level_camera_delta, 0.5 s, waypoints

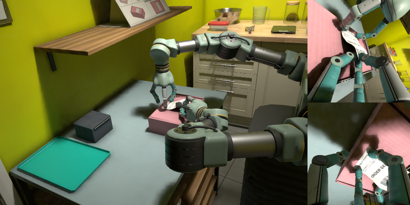R 7 520 961, 0 100 0, 88 0 -47, 50, tips 0 -33 147, 28 16 147, -28 16 146. L 93 513 895, -32 25 91, -4 -97 25, 0, tips 0 7 146, 6 -2 145, -5 -3 146. Base. Camera 1413, -4 48 88, 100 8 0

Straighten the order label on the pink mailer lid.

R500509501500500500501t500499500i500500500m499500500 L500500500500500500517t500482489i479512483m522513482 B500500500
